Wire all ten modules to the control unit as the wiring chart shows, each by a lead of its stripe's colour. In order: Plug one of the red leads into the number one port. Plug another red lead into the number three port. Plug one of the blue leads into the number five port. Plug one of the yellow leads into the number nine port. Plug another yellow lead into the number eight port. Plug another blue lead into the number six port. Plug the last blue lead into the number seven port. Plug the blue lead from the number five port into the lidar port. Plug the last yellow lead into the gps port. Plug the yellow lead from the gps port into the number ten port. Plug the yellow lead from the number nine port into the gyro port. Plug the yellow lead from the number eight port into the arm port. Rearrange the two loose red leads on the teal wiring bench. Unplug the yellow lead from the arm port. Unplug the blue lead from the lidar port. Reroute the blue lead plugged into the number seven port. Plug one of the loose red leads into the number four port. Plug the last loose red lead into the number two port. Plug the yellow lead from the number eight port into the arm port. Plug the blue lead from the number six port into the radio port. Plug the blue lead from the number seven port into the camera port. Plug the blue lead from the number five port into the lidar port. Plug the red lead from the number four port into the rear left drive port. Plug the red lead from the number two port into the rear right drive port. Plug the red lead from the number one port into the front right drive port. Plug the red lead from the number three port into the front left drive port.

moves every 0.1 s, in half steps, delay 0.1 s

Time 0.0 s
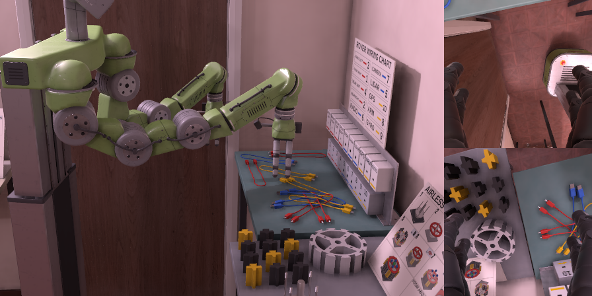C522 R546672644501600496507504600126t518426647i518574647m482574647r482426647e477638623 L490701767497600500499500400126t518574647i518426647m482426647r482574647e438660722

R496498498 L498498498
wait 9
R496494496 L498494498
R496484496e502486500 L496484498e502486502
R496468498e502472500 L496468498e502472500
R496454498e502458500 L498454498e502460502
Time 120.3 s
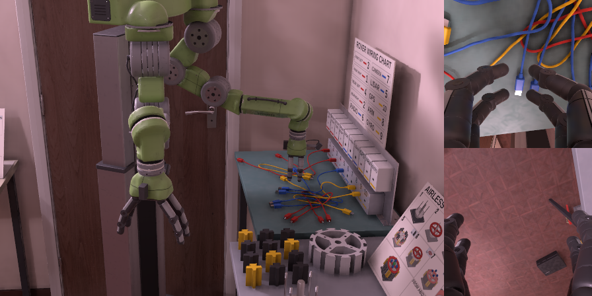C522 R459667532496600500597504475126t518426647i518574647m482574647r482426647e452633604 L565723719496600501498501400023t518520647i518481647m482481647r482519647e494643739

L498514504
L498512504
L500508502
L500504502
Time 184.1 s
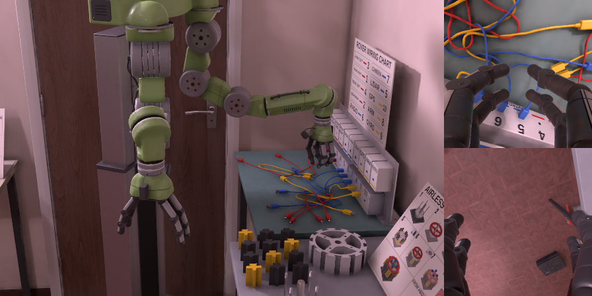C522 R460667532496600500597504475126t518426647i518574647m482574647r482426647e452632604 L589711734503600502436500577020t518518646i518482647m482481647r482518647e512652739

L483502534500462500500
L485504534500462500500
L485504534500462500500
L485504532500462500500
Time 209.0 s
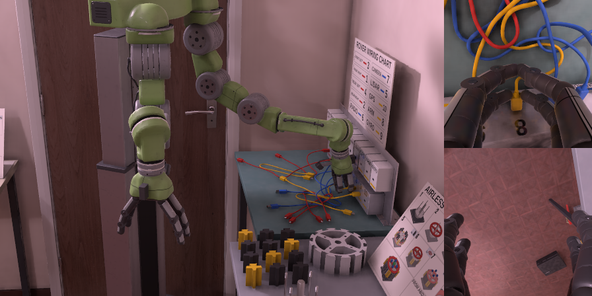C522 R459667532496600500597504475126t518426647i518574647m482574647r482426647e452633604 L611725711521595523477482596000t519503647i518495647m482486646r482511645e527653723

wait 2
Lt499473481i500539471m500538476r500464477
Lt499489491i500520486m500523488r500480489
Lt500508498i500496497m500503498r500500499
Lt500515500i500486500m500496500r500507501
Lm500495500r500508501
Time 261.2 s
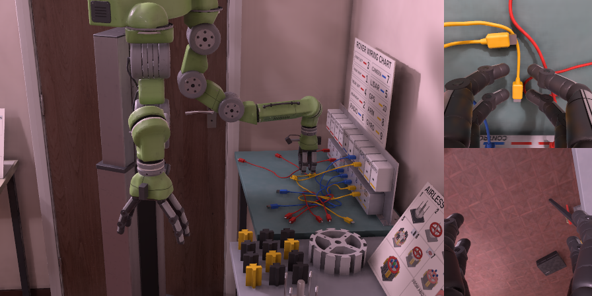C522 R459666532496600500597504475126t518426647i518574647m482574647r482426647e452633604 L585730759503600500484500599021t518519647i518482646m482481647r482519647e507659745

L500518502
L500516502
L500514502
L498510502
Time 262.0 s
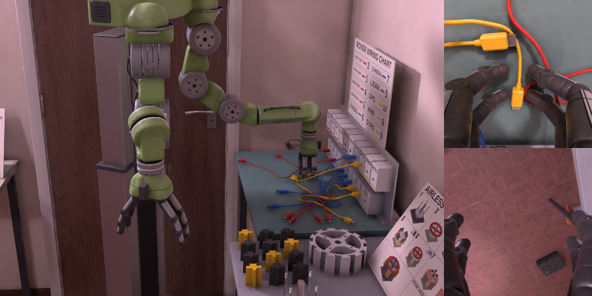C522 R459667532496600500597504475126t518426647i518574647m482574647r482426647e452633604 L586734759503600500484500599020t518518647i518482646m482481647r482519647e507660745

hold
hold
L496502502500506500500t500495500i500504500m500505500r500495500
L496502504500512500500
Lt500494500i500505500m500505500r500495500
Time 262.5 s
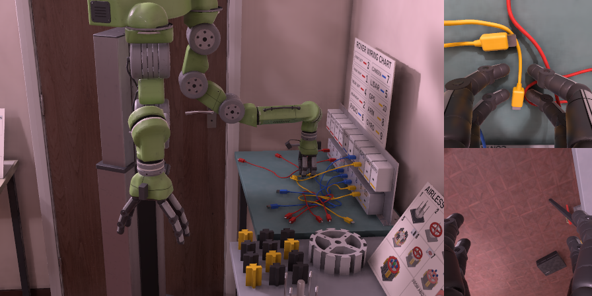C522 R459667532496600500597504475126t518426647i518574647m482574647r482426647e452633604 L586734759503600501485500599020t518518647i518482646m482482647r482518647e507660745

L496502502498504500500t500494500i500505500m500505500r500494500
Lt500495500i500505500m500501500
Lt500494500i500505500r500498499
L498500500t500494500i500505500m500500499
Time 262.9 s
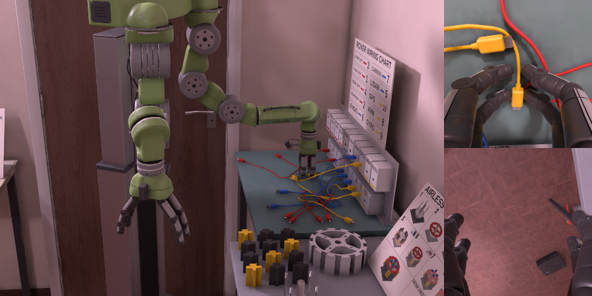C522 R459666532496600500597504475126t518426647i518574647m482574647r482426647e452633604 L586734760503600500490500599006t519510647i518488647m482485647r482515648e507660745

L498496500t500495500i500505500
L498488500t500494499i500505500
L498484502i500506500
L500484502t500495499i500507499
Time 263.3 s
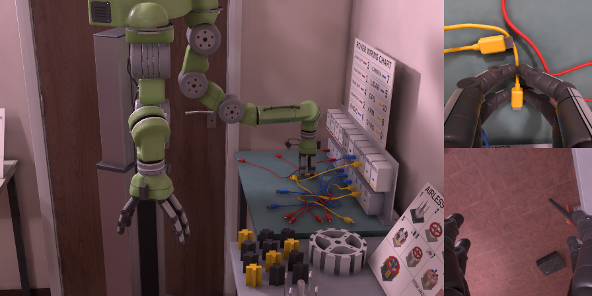C522 R460666532496600500597504475126t518426647i518574647m482574647r482426647e452633604 L585733759503600500490501599000t519505647i518492648m482484647r482515647e507660745

L498486502t500497499i500506498
Lt500488494i500519490m500518493r500482493
Lt500477485i500533477m500533482r500467482
Lt500470479i500542466m500542472r500458472
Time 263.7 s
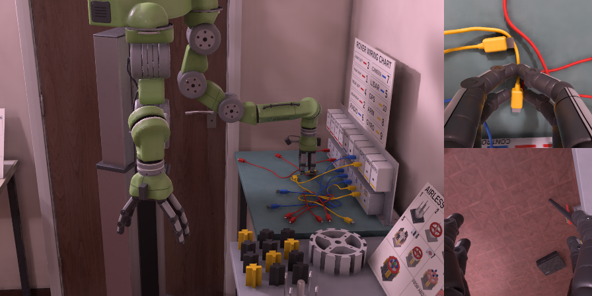C522 R459666532496600500597504475126t518426647i518574647m482574647r482426647e452633604 L585731759503600500490500599000t519502647i518495647m482486646r482513646e507660745

hold
Lt500472480i500541467r500460472
Lt500474481i500540469m500540474r500461474
L496496502t500484489i500529481m500530484r500471484
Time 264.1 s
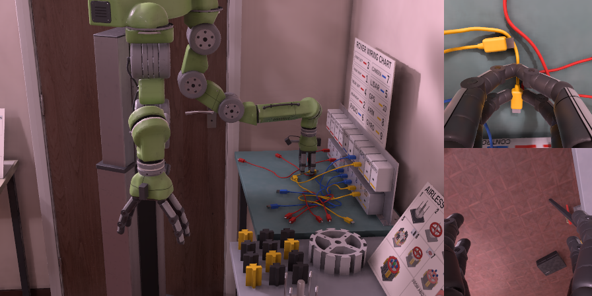C522 R459666532496600500597504475126t518426647i518574647m482574647r482426647e452633604 L585731759503600500490501599000t519501645i518495647m482487646r482512646e507660745

L494492504t500501498i500508495m500513496r500488496
L490488506500502500500t500510501i500495499m500502500r500499500
L486484510500506500500t500509501i500493500r500499500
Re500498500 L476478512500508500500e478506500
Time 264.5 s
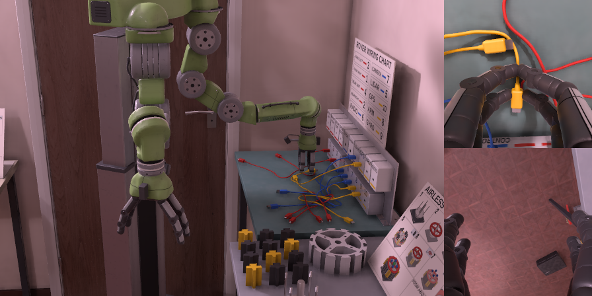C522 R459666532496600500597504475126t518426647i518574647m482574647r482426647e452633604 L584729760503600500491500600000t519507645i518494646m482485647r482514647e505659745

L462470513500512500500m500504500
L442470513500518500500m500505499r500496499
L428468511500522500500m500506499
L422466503500526502500m500506498r500495499
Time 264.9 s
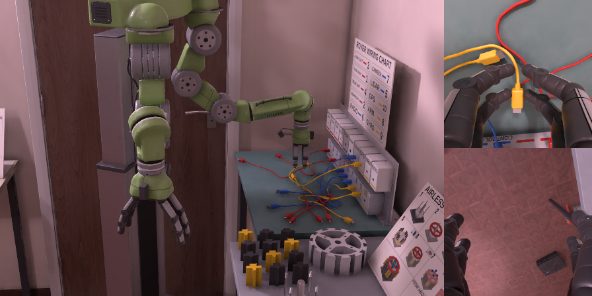C522 R460666532496600500597504475126t518426647i518574647m482574647r482426647e452632604 L575723762504600500502500600007t519512646i518489647m482486648r482514647e494660744

L430460491500528502500m500506498
L453450471500526502500m500506498r500494498
L477442452500524502500m500507498r500493498
L495440442498520502500m500507497
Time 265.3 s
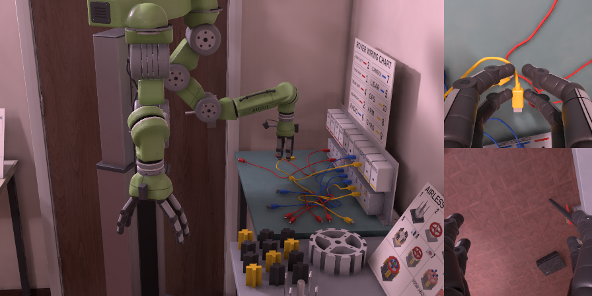C522 R459667532496600500597504475126t518426647i518574647m482574647r482426647e452632604 L564713758504600499520500598007t519512646i518488647m482486648r482515648e484657742

Re500498500 L505444438498516502500m500508497r500492497e510482500
L511448434498510502500e520486498
L517454428498506502500m500508497r500491497e526484496
L519464424r500491496
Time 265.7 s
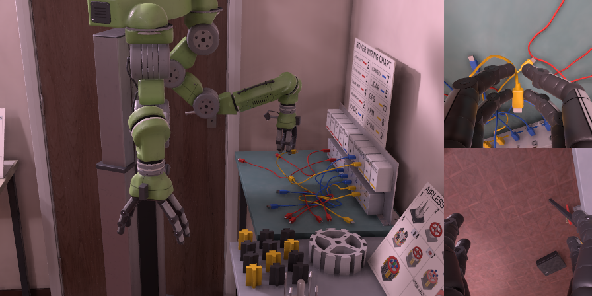C522 R459666532496600500597504475126t518426647i518574647m482574647r482426647e452632604 L565702743503600499530500595007t519512646i518488647m482486647r482514648e487653742

L523468424500498500500m500509496r500490496
L523472424498494500500
L521472424498494500500m500510496r500490496
L521472424498496500500m500510496r500489496
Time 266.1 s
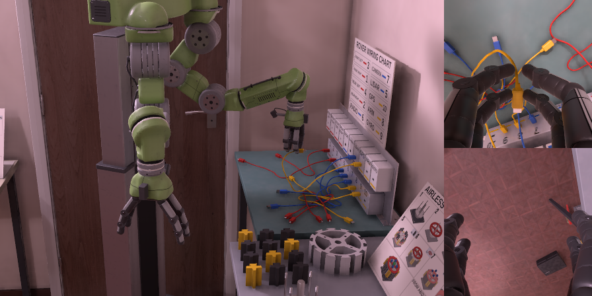C522 R459667532496600500597504475126t518426647i518574647m482574647r482426647e452632604 L569696729503600500529500596007t519512646i518488647m482486647r482514647e493649740

L521474430498496500500
L517478444498496500500m500511496
L513482458498496498500r500488495
L507488472m500512495
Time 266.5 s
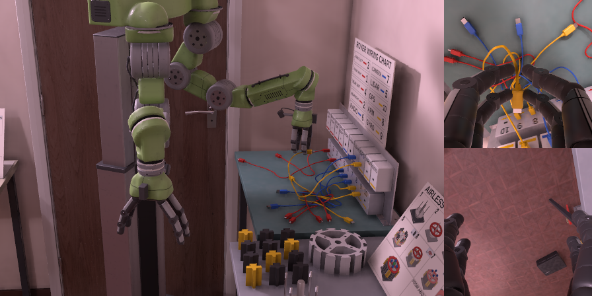C522 R459667532496600500597504475126t518426647i518574647m482574647r482426647e452632604 L574690713503600499525500597007t519512646i518488647m482486647r482514647e501644735

L504494484
L500496494r500487495
Lm500513495
hold
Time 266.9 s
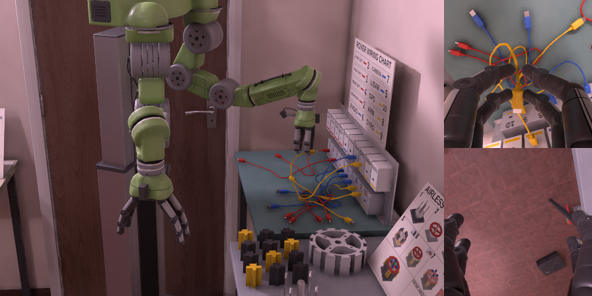C522 R459667532496600500597504475126t518426647i518574647m482574647r482426647e452632604 L575689709503600499525500597007t519512646i518488647m482486647r482513647e502643734

hold
Lr500486495
L500500502500498500500m500514494
L502502496
L506504486500496500500m500515494r500485494
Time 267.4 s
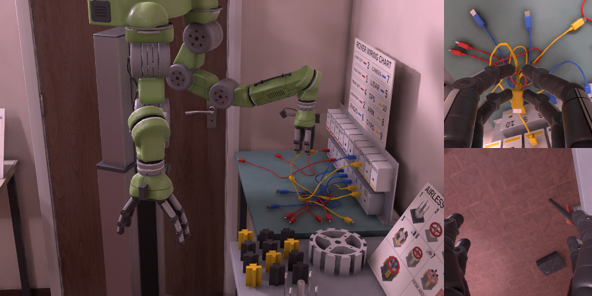C522 R459667532496600500597504475126t518426647i518574647m482574647r482426647e452632604 L575689709503600499524500597007t519512646i518488647m482487647r482513647e503643734

L510506474500492500500
L515512460500486500500
L521516448500482500500m500515494r500484494
L525520438498480500500m500516494
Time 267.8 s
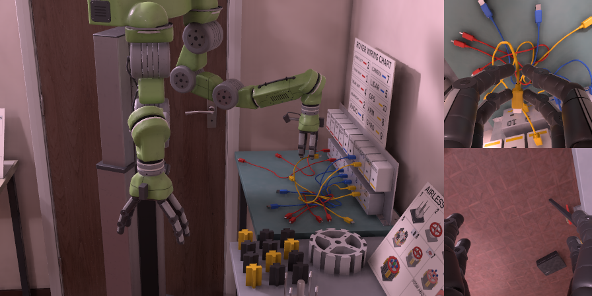C522 R459666532496600500597504475126t518426647i518574647m482574647r482426647e452632604 L578691702503600500516500599007t519512646i518488647m482487647r482513647e506643731

L529522433498478500500r500484493
L531528435498478500500m500517493r500483493
L535538443498478500500
L537548455498478500500
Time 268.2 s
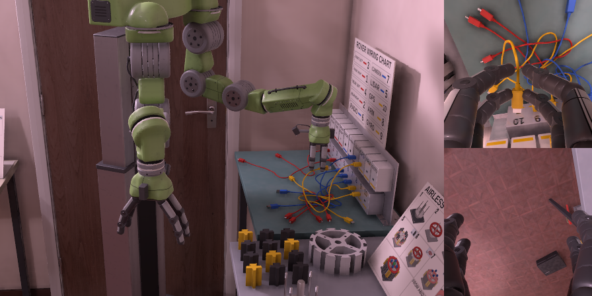C522 R459667532496600500597504475126t518426647i518574647m482574647r482426647e452632604 L585699687501600500499500600007t519512646i518488647m482486647r482513647e517642722

L538558473498480498500
L538564489498484498500m500518492r500483492
L540568501498486500500r500482492
L540564507498488500500
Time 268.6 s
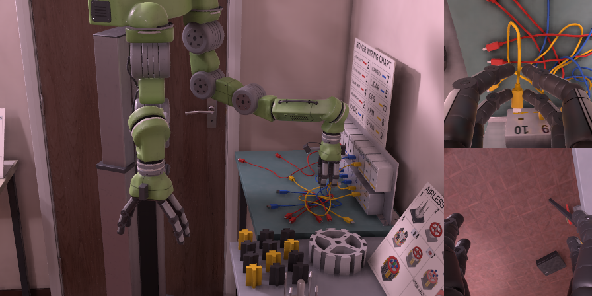C522 R459667532496600500597504475126t518426647i518574647m482574647r482426647e452632604 L591710683500600500487500599007t519512646i518488647m482486647r482513647e523643718

L540554507498490498500m500519492
L538544505r500482492
L536532507500496498500
L532524507500498498500m500520491r500481492
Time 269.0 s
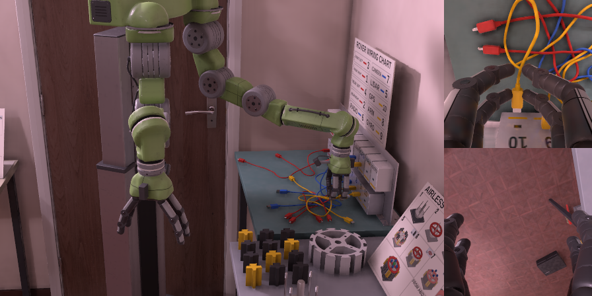C522 R459667532496600500597504475126t518426647i518574647m482574647r482426647e452632604 L599721684500600500481500598007t519512646i518488647m482487647r482513647e531644716

L528518505
L522514506
L518510506r500481491
L514506506m500521490
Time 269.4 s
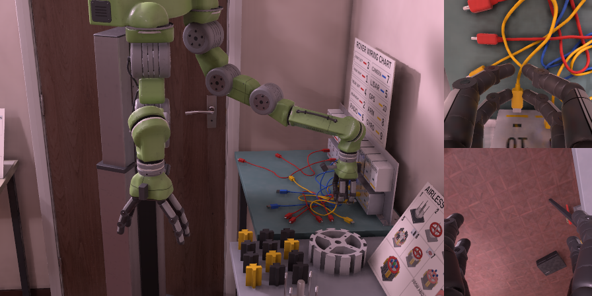C522 R459667532496600500597504475126t518426647i518574647m482574647r482426647e452632604 L606726684500600500481500598007t519512646i518488647m482487647r482513647e538641714

L508504504r500480491
L504502504
Lm500521490
Lm500522490
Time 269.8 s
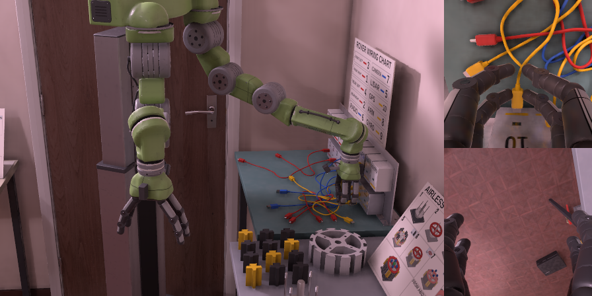C522 R459667532496600500597504475126t518426647i518574647m482574647r482426647e452632604 L607726685501600500481500598007t519512646i518488647m482487647r482513647e540640714

hold
Lr500479490
hold
L500498502m500523489
L504498502
L508498504
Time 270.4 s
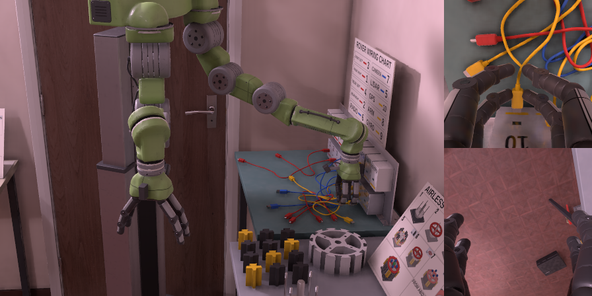C522 R459667532496600500597504475126t518426647i518574647m482574647r482426647e452632604 L608726684501600500481500598007t519512646i518488647m482487647r482513647e540640714

L512498504r500478490
L514498504498498500500m500524489
L512498504
L506498504r500478489
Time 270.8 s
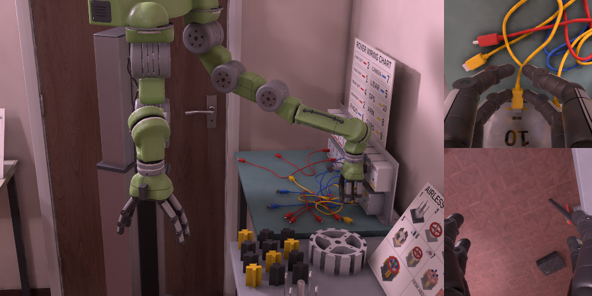C522 R459667532496600500597504475126t518426647i518574647m482574647r482426647e452632604 L611726685500600500480501598007t519512646i518488647m482487647r482513647e544638713

L504496504m500524488
Lr500477489
Lm500525488
hold
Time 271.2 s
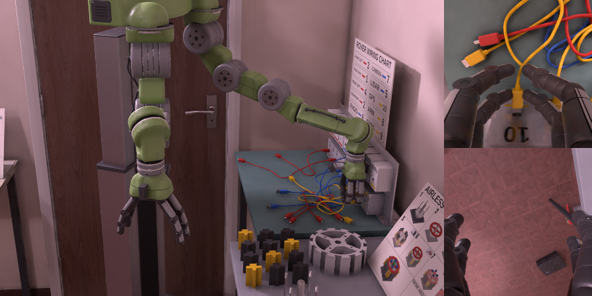C522 R459667532496600500597504475126t518426647i518574647m482574647r482426647e452632604 L612726685500600499480501598007t519512646i518488647m482487647r482513647e544637713

hold
hold
L500498502r500476488
L502498502m500526487
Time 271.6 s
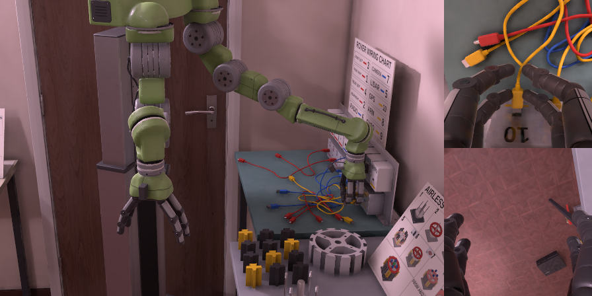C522 R459667532496600500597504475126t518426647i518574647m482574647r482426647e452632604 L612726685501600499480501598007t519512646i518488647m482487647r482513647e544637713

L504498502
L504498504
L502498504
Lr500475488
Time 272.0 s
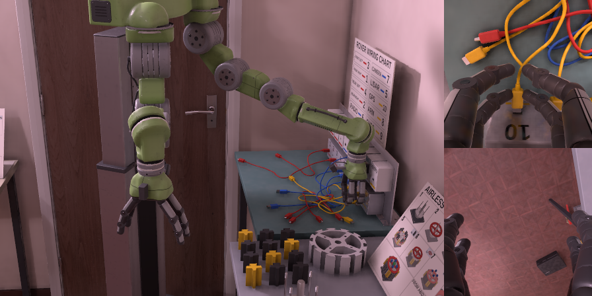C522 R459667532496600500597504475126t518426647i518574647m482574647r482426647e452632604 L613726685500600499480501598007t519512646i518488647m482487647r482513647e546636713

Lm500527487
hold
hold
Lm500527486r500475487
Lr500474487
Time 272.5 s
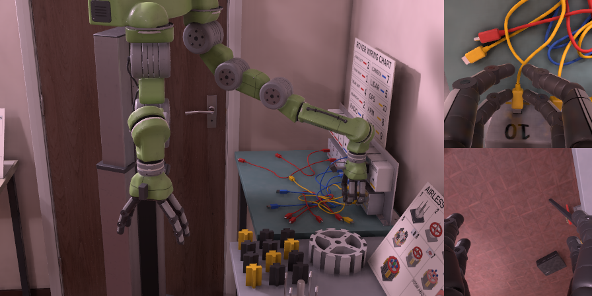C522 R459667532496600500597504475126t518426647i518574647m482574647r482426647e452632604 L613726685501600499480501598007t519512646i518488647m482487647r482513647e546636712

L500498504m500528486
hold
L502496504
L504496504
hold
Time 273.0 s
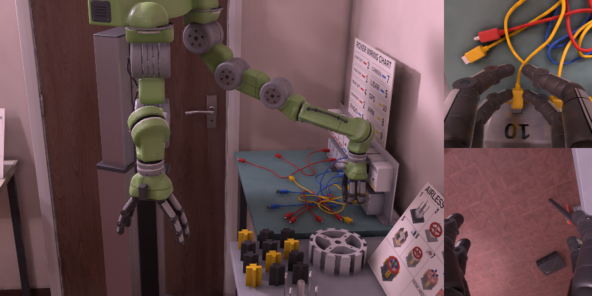C522 R459667532496600500597504475126t518426647i518574647m482574647r482426647e452632604 L613726685500600500480501598007t519512646i518488647m482487647r482513647e547635712

Lm500528485r500473486
Lm500529485
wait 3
L502496502500500498500r500472486
hold
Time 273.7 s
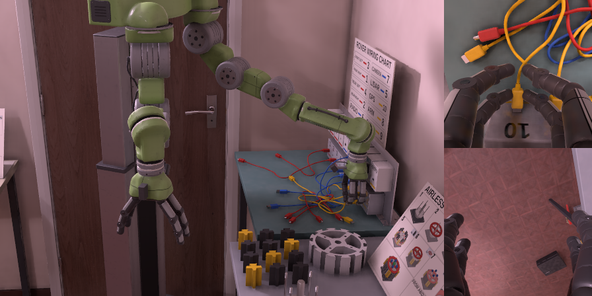C522 R459667532496600500597504475126t518426647i518574647m482574647r482426647e452632604 L613726685500600500480501598007t519512646i518488647m482487647r482513647e547635712

L502494502m500530484
L502492502500500498500r500472485
hold
L504494504
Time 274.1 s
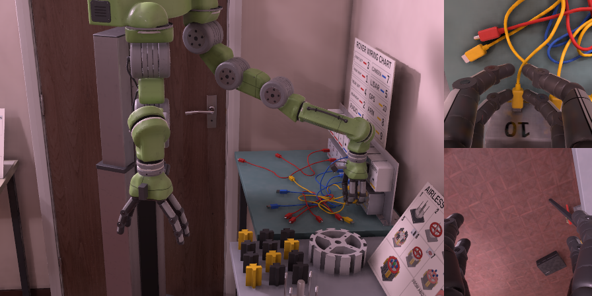C522 R459667532496600500597504475126t518426647i518574647m482574647r482426647e452632604 L613726685501600500480500598007t519512646i518488647m482487647r482513647e546636712

L504494504500500496500r500471485
L504492502
hold
Lm500531483
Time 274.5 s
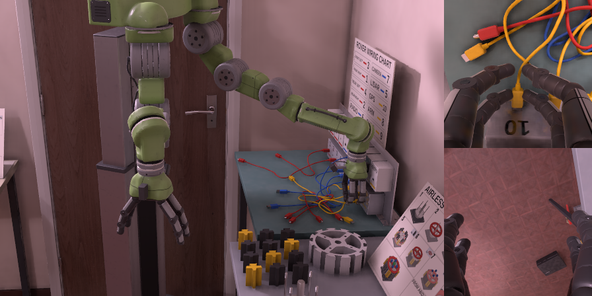C522 R459667532496600500597504475126t518426647i518574647m482574647r482426647e452632604 L614725685502600500480500598007t519512646i518488647m482487647r482513647e545636713

Lr500471484
hold
Lr500470484
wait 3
L504492504
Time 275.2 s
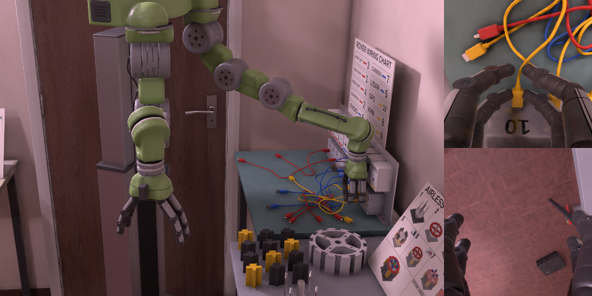C522 R459667532496600500597504475126t518426647i518574647m482574647r482426647e452632604 L614725685502600500480500598007t519512646i518488647m482487647r482513647e545636713

L506492504m500532482r500469483
L508492504
L510492504
L512492504
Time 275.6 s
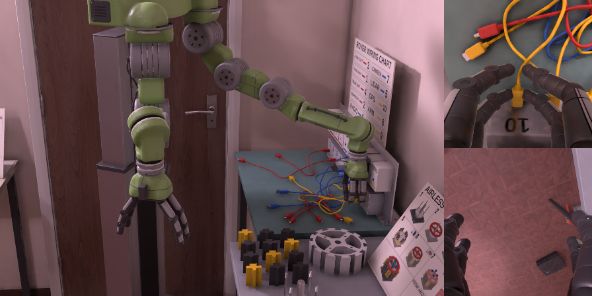C522 R459667532496600500597504475126t518426647i518574647m482574647r482426647e452632604 L614725685502600500480500598007t519512646i518488647m482487647r482513647e546635712

L514494504498500496500
L514494502
L512494502
L512492502r500468482
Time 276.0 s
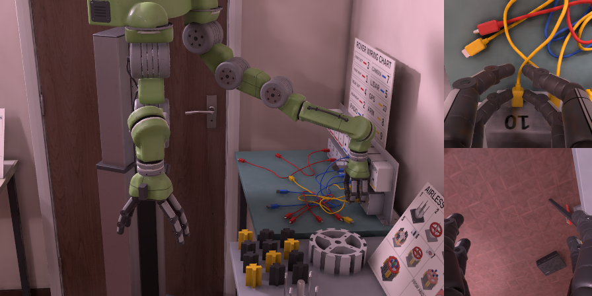C522 R459667532496600500597504475126t518426647i518574647m482574647r482426647e452632604 L615725685503600500480501598007t519512646i518488647m482487647r482513647e547635712

Lm500533481
L512494502
hold
hold
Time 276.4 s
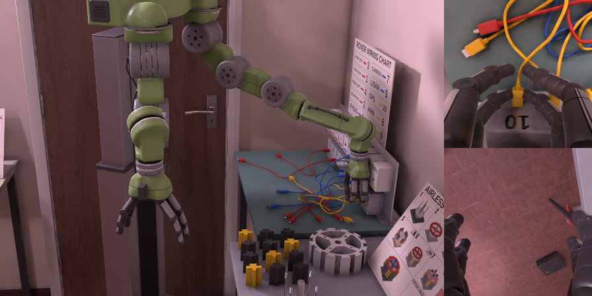C522 R459667532496600500597504475126t518426647i518574647m482574647r482426647e452632604 L615725685503600500480501598007t519512646i518488647m482487647r482513647e548634712

hold
Lr500467481
L508492502
L506494502
L504494502m500533480
L502494502
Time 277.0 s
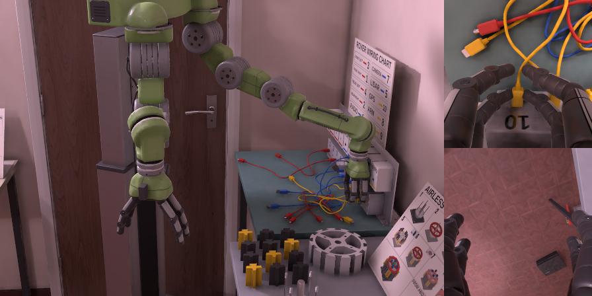C522 R459667532496600500597504475126t518426647i518574647m482574647r482426647e452632604 L615725685503600500480501598007t519512646i518488647m482487647r482513647e547635713

L500496502m500534480
L498496502500500500500
Lr500466480
L498496502
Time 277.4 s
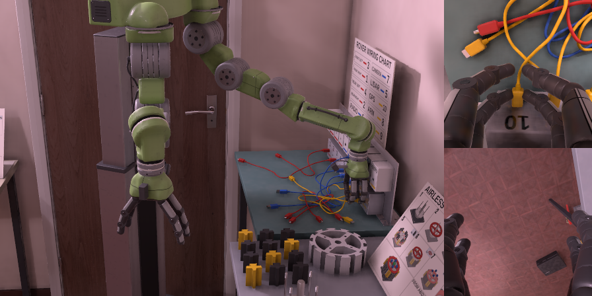C522 R459667532496600500597504475126t518426647i518574647m482574647r482426647e452632604 L615725685503600500480501598007t519512646i518488647m482487647r482513647e546635713

Lt500500501
hold
hold
hold
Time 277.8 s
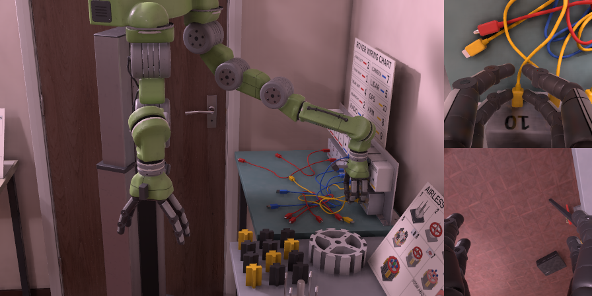C522 R459667532496600500597504475126t518426647i518574647m482574647r482426647e452632604 L615725685503600500480501598007t519511647i518488647m482487647r482513647e546635713

Lt500502500i500498500m500532480r500467480
Lt500508500i500493500m500527482r500472482
Lt500509499m500526482r500473482
Lt500508499m500525483r500475483
Lt500505499m500524485r500476485
